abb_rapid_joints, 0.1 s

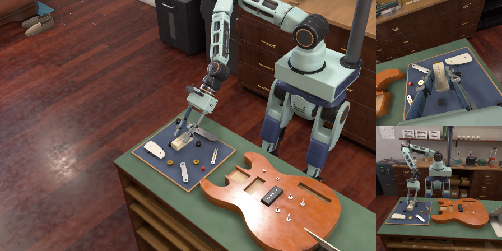R joints 85 73 65 126 -150 33 -96, 563 -197 936, 75 -3 -66, -4 -100 -1, 34. Torso joints 429. Base. Camera 1390 715 2097, -51 -54 -67, -68 73 -7
MoveAbsJ [85.1,72.7,64.7,125.9,-149.9,33.0,-96.2], vmax, fine, tool0;
g_MoveTo 34.2;
Set_torso [429.2];
Set_base [0.0,0.0,0.0];

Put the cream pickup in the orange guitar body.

MoveAbsJ [84.8,72.8,65.0,126.6,-150.1,34.1,-95.7], vmax, fine, tool0;
g_MoveTo 24.4;
Set_base [-0.1,-0.1,0.0];
